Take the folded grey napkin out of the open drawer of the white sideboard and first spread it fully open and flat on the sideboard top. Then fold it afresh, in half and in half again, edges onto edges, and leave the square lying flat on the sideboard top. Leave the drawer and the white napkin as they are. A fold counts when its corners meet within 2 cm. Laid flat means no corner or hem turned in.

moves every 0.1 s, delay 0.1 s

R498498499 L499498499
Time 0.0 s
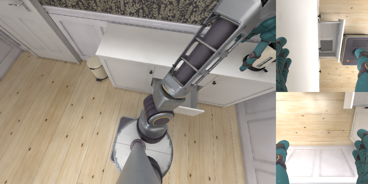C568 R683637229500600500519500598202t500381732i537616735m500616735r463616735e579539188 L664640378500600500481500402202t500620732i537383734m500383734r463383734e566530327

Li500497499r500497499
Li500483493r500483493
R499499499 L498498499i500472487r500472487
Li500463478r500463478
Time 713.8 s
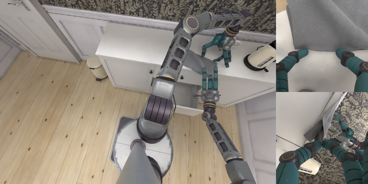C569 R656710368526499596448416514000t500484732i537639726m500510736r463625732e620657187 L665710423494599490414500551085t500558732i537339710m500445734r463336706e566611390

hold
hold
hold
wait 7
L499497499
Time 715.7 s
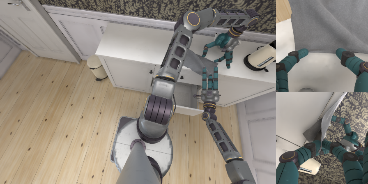C569 R656710368526499596448416514000t500484732i537639726m500510736r463625732e620657187 L662704416490599495413494549085t500558732i537339710m500445735r463336706e564605390

L495497487501499503500
L495497492
L497497494500500501500
hold
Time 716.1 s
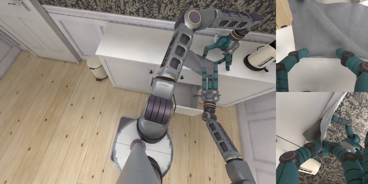C569 R656710368526499596448416514000t500484732i537639726m500510736r463625732e620657187 L660704412486599497413489547085t500558732i537339710m500445735r463336706e563602389

hold
hold
hold
hold
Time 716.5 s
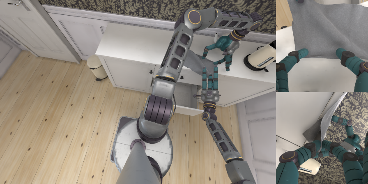C569 R656710368526499596448416514000t500484732i537639726m500510736r463625732e620657187 L660704411486599497413489548085t500558732i537339710m500445735r463336706e564602389

hold
hold
hold
hold
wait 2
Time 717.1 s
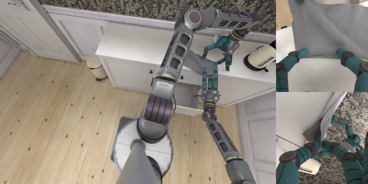C569 R656710368526499596448416514000t500484732i537639726m500510736r463625732e620657187 L660704411486599497413489548085t500558732i537339710m500445735r463336706e564602389

hold
hold
hold
hold
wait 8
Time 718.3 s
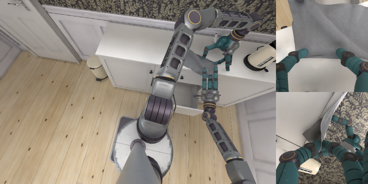C569 R656710368526499596448416514000t500484732i537639726m500510736r463625732e620657187 L660704411486599497413489548085t500558732i537339710m500445735r463336706e564602389

hold
hold
hold
hold
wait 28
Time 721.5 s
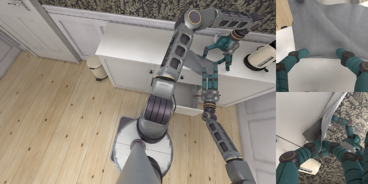C569 R656710368526499596448416514000t500484732i537639726m500510736r463625732e620657187 L660704411486599497413489548085t500558732i537339710m500445735r463336706e564602389

hold
hold
hold
hold
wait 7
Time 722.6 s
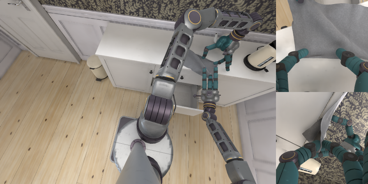C569 R656710368526499596448416514000t500484732i537639726m500510736r463625732e620657187 L660704411486599497413489548085t500558732i537339710m500445735r463336706e564602389

hold
hold
hold
hold
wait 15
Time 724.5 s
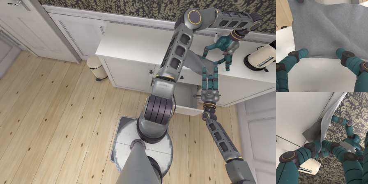C569 R656710368526499596448416514000t500484732i537639726m500510736r463625732e620657187 L660704411486599497413489548085t500558732i537339710m500445735r463336706e564602389

hold
hold
hold
hold
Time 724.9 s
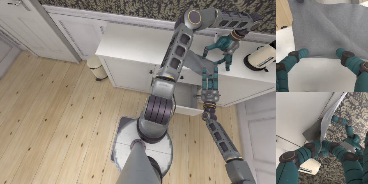C569 R656710368526499596448416514000t500484732i537639726m500510736r463625732e620657187 L660704411486599497413489548085t500558732i537339710m500445735r463336706e564602389

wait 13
L501501501
L503504503
L504506503
L503506502
L501504500
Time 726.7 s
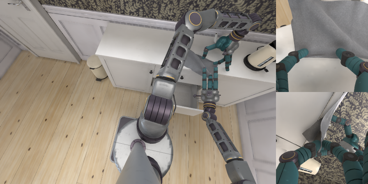C569 R656711368526500596448416514000t500484732i537639726m500510736r463625732e620657187 L661706413486599496413489548085t500558732i537339710m500445735r463336706e566604389

L499502499
L498501499
R499498500 L498500499
R501498502
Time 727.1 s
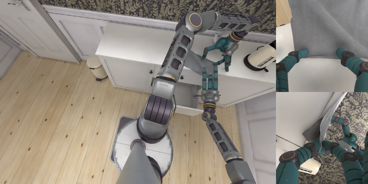C569 R656710368526499596448416514000t500484732i537639726m500510736r463625732e620657187 L662708413486599497413489548085t500558732i537339710m500445735r463336706e566605389

R503498505 L499499499
R506496509 Lm500499500
R508495511
R508497512
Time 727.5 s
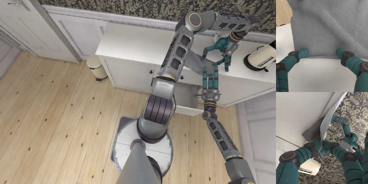C569 R658710370526499597448416513000t500484732i537639726m500510736r463625732e620657189 L662708413486599497413490548085t500558732i537339710m500445735r463336706e566605389

R507501512
R506505509
R503508505
R501509501
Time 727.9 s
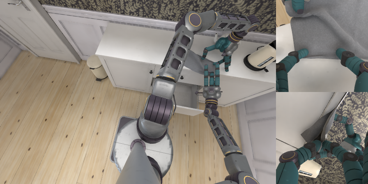C569 R661711375526499597448416513000t500484732i537639726m500510736r463625732e620658195 L662709413486599497413490548085t500558732i537339710m500445734r463336706e566605389

R501508500
R501506500
R500504501
R500501502
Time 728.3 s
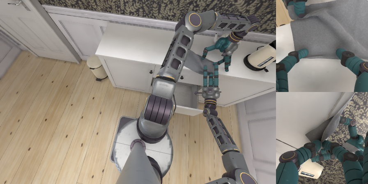C569 R662715376526499597448416513000t500484732i537639726m500510736r463625732e619661197 L662709413486599497413490548085t500558732i537339710m500445734r463336706e566605389

R499500502
R499498502
Lm500498501
hold
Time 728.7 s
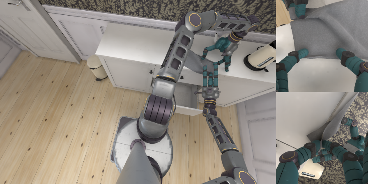C569 R663716377526499596448416514000t500484732i537639726m500510736r463625732e618662198 L662709413486599497413490548085t500558732i537339710m500445734r463336706e566605389

hold
hold
Lm500498500
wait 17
R498496498
R496495494
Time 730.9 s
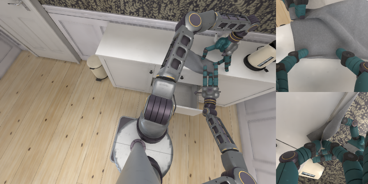C569 R663716377527500596448416514000t500484732i537639726m500510736r463625732e618662198 L662709413486599497413490548085t500558732i537339710m500445734r463336706e566605389

R494494489
R492494485
R492497486 L499499500m500498501
R493502489 L500499502
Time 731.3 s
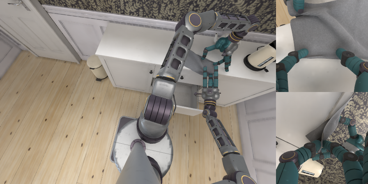C569 R661715373527500596448416514000t500484732i537639726m500510736r463625732e619661193 L662709413486599496413490548085t500558732i537339710m500445734r463336706e566605389

R496508494 L500499504
R497512500 L500499504
R499513504e497508514 L500499504
R499512506 L501499503
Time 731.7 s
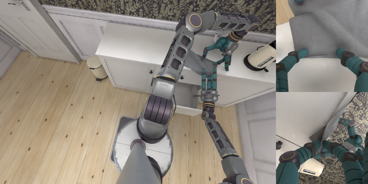C569 R659719370526500596448416514000t500484732i537639726m500510736r463625732e619663191 L663708414486599496413490548086t500558732i537339710m500444735r463336706e567606389

R500508505 L500499503
R500504503
L499499501m500499500
R499499500
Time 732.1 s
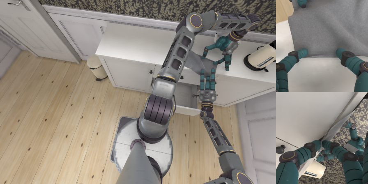C569 R659723373526499597448416513000t500484732i537639726m500510736r463625732e618665195 L663708415487599496413490548086t500558732i537339710m500444735r463336706e568607388

hold
hold
hold
hold
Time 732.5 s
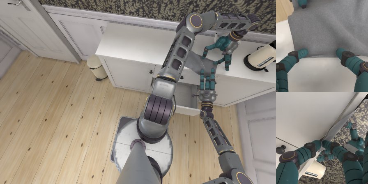C569 R659723373526499596448416514000t500484732i537639726m500510736r463625732e618665196 L663708415487599496413490548086t500558732i537339710m500444735r463336706e568607388

hold
hold
R498497501t500519491i500505497m500466482r500501500 Lm500500501
R497497502t500502496i500512492m500488491r500513493
R497499500500500501500t500477500m500522498r500522488
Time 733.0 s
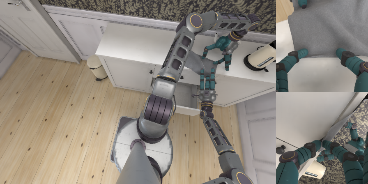C569 R659723373526499596448416514000t500484732i537641725m500510736r463626732e618665196 L663708415487599496413490548086t500558732i537339710m500444735r463336706e568607388

R497501498501500502500t500463501i500517487m500541499r500528483
R498503497501500503500t500464501i500515488m500542501r500526482 Lm500500499
R497503496501500503500i500509492m500525500r500518486
R498503495501500503500i500506494
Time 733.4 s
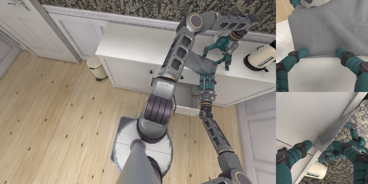C569 R659725373526499596451414513068t500451732i537660711m500547734r463658712e617666196 L663709415487599496413490548085t500558732i537339710m500445734r463336706e568607388

R497503495501500502500t500497500 Lm500500501
R498502496501500502500
R498501497501500503500r500501499 Lm500500501
R498500498501500503500 L498499499
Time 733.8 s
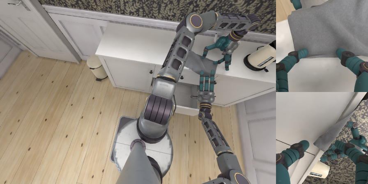C569 R658727371527499596455412512078t500445732i537664707m500552734r463663707e617668194 L663708416486599496413490548085t500558732i537339710m500445735r463336706e568607388

R497500499501500503500
R498498500500500503500
R498497501500500502500
R498496501501500502500 Lm500499500
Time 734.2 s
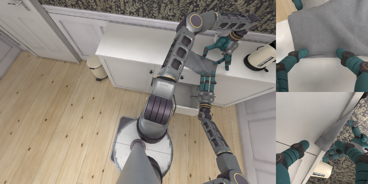C569 R658727371527499596459409511078t500445732i537664706m500552734r463664706e617669194 L663708415487599497413490548085t500558732i537339710m500445735r463336706e568606388

R497496502501500503500
R499495502501500503500
R499495502501500503500
R499495503501500503500
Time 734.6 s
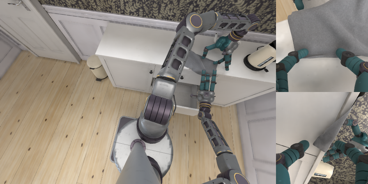C569 R657726372527499596463408510078t500445732i537664706m500552734r463664706e617669194 L663709415487599497413490548085t500558732i537339710m500445734r463336706e568606388

R498495504501500502500
R499494504501500502500 Lm500499501
R499494504501500503500
R499494505
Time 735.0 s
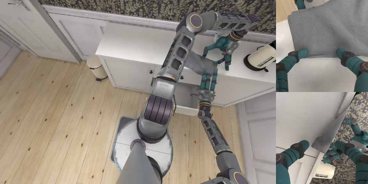C569 R657725374527499596467406508078t500445732i537664706m500552734r463664706e617669195 L663709415487599497413490548085t500558732i537339710m500445734r463336706e568606388

R498495506
R498495507
R498495507
R498495507
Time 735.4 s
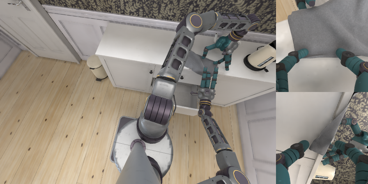C569 R657723377527499596468406508078t500445732i537664706m500552734r463664706e616669197 L663708415487599497413490548085t500558732i537339710m500445735r463336706e568606388

R498495505
R498496503
hold
hold
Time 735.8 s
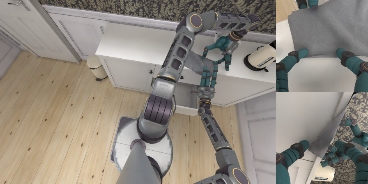C569 R657723379527499596468406508078t500445732i537664706m500552734r463664706e616669199 L663708415487599497413490548085t500558732i537339710m500445735r463336706e568606388

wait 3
R500498502
R502498504 Lm500499500
R502496503
R501494501
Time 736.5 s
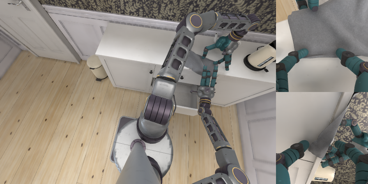C569 R657723380527499596468406508078t500445732i537664706m500552734r463664706e616669201 L663708415487599497413490548085t500558732i537339710m500445735r463336706e568606388

R498491500499500498500
R496490499499500496500
R496490496499500496500
R496491493499500496500
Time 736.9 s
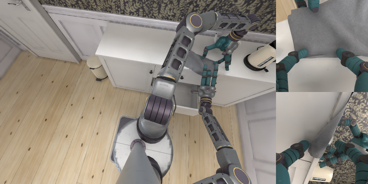C569 R657720381527499596465407509078t500445732i537664706m500552734r463664706e617667200 L663709415487599497413490548085t500558732i537339710m500445734r463336706e568606388

R495490491499500496500
R496489490499500496500
R497487491499499496500
R497485494499499496500
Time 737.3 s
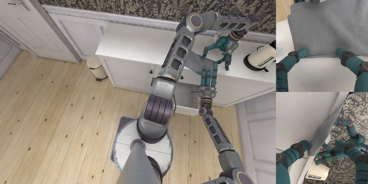C569 R656717377527500596460409511078t500445732i537664706m500552734r463664706e618664196 L663709415487599496413490548085t500558732i537339710m500445734r463336706e568606388

R500483496499500495500 Lm500499501
R501483498500500495500
R502485501500499496500
R503487502499499496500
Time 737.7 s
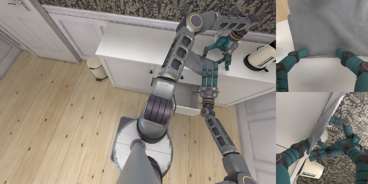C569 R656711375527499596454412512078t500445732i537664706m500552734r463664706e620659194 L663708415487599496413490548085t500558732i537339710m500445735r463336706e568607388

R502490503499500496500
R500494503499500496500
hold
hold
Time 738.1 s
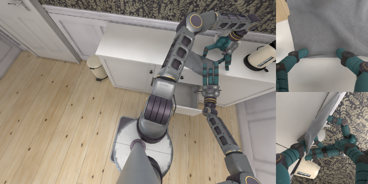C569 R657708377526500597448415514078t500445732i537664706m500552734r463664706e620656195 L663708415487599497413490548085t500558732i537339710m500445735r463336706e568606388

hold
hold
R499498501
R500498502
R500497503 Lm500499500
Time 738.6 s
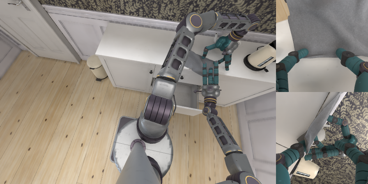C569 R658708377526499597448416514078t500445732i537664706m500552734r463664706e620656195 L663708415487599497413490548085t500558732i537339710m500445735r463336706e568606388

R499497502
R498498502
R499498501
R499498501
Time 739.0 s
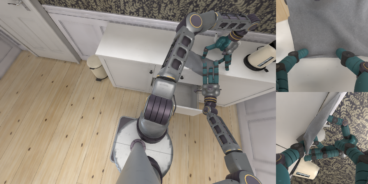C569 R658707378526499597448416514078t500445732i537664706m500552734r463664706e620656196 L663709415487599497413490548085t500558732i537339710m500445734r463336706e568606388

R499498501
L499499501
L500499502
L500499503
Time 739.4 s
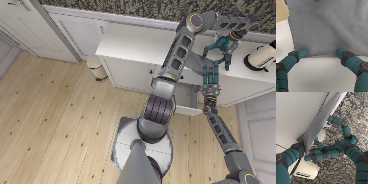C569 R658708379526500596448416514078t500446732i537664706m500552734r463664706e620656197 L663709416487599496413490548085t500558732i537339710m500445734r463336706e568607388

L500499504
L500499504
L501499504
L501499503
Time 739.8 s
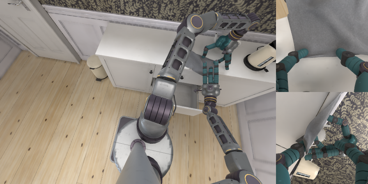C569 R658708379526500596448416514078t500446732i537664706m500552734r463664706e620656197 L664709418486599496413490548085t500558732i537339710m500445734r463336706e569607388

L500499503
hold
hold
Rt500499501
hold
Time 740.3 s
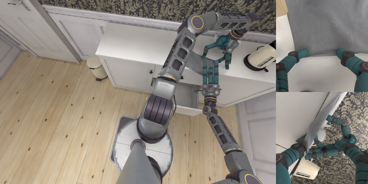C569 R658708379526500596448416514078t500446732i537664706m500552734r463664706e620656197 L665708419486599496413490548085t500558732i537339710m500445734r463336706e570608388

hold
L499499501
Rt500498500 L500499503
L500499504
L500499504
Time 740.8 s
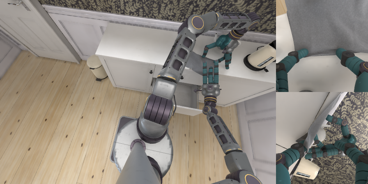C569 R658708379527500596448416514077t500446732i537664706m500552734r463664706e620656197 L665708419486599496413490548085t500558732i537339710m500445734r463336706e571608388

L500499504
L500499503
L500499502
L500499502
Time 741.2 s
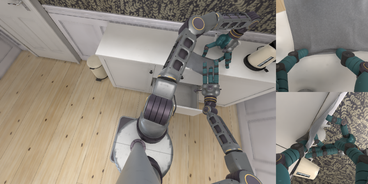C569 R658708379526500596448416514078t500446732i537664706m500552734r463664706e620656197 L665709421486599496413490548085t500558732i537339710m500445734r463336706e572609387

hold
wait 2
Rt500498500 Lm500499501
L498499500501498501500
L498498499501496502500
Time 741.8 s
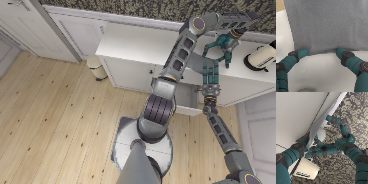C569 R658708379526500596448416514078t500446732i537664706m500552734r463664706e620656197 L666709421487599496413490548085t500558732i537339710m500445734r463336706e572609387

L498498497501493502500
Rt500498501 L497499496501491502500
L496499496501491501500
L496500496500491499500
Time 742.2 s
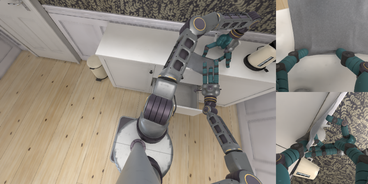C569 R658708379526500596448416514078t500446732i537664706m500552734r463664706e620656197 L665708420485599496409488539085t500558732i537339710m500444735r463336706e573609387

L496501497499493497500
L496502499498495496500
L497502500498497496500m500499500
L497502500498499495500
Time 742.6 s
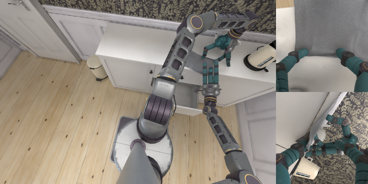C569 R658707379526500596448416514078t500445732i537664706m500552734r463664706e620656197 L665709419489599494405492530085t500558732i537339710m500445735r463336706e568608389

L497502500498500496500m500499500
L497501500499500497500
Rt500498500 L499501499499500498500
L499500499499500498500
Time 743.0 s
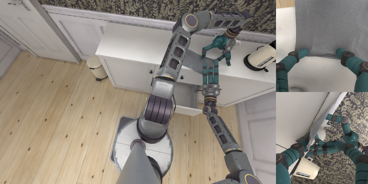C569 R658708379526500596448416514078t500445732i537664706m500552734r463664706e620656197 L664710419496600491404498529085t500558732i537339710m500445734r463336706e563608391

hold
hold
L499500499
hold
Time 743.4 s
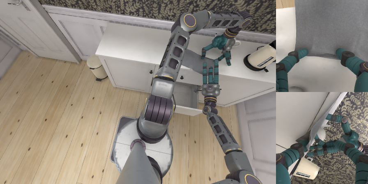C569 R658708379526500596448416514078t500445732i537664706m500552734r463664706e620656197 L664710419497600491404500529086t500558732i537339710m500444735r463336706e561608391

Lm500500499
R498498500 Lm500501500
R497498498 Lm500501500
R497499495501500501500t500499500e500500501 Lm500500501
R497500490502500503500t500501500e500501496 Lt500499500
